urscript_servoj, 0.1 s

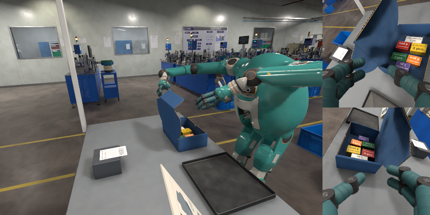R joints 66 73 -50 77 140 -63 -11, 568 -245 995, 19 82 -53, 92 4 38, 35, tips 0 -27 145, 12 25 147, -12 25 146. L joints 86 88 -69 125 73 -32 86, 527 163 1050, 61 -53 -59, -79 -41 -45, 36, tips 0 27 145, 12 -26 147, -12 -26 147. Torso joints 461. Base. Camera 903 810 1304, -26 -91 -33, -96 29 -3
servoj([1.1579, 1.2806, -0.8763, 1.3514, 2.4377, -1.1053, -0.1928]) # right
rq_move(185) # right
set_thumb([0.000, -0.027, 0.145]) # right
set_index([0.012, 0.025, 0.147]) # right
set_middle([-0.012, 0.025, 0.146]) # right
servoj([1.4968, 1.5326, -1.2092, 2.1759, 1.2680, -0.5590, 1.5065]) # left
rq_move(183) # left
set_thumb([0.000, 0.027, 0.145]) # left
set_index([0.012, -0.026, 0.147]) # left
set_middle([-0.012, -0.026, 0.147]) # left
set_torso([0.461])
set_base([0.000, 0.000, 0.0000])

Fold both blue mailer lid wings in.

servoj([1.1802, 1.2668, -0.8939, 1.3347, 2.4487, -1.0796, -0.0645]) # right
rq_move(182) # right
set_index([0.012, 0.026, 0.147]) # right
set_middle([-0.012, 0.026, 0.146]) # right
servoj([1.4697, 1.5509, -1.2228, 2.0289, 1.7443, -0.4909, 1.0788]) # left
set_thumb([0.000, 0.026, 0.146]) # left
set_base([0.000, 0.000, 0.0001])
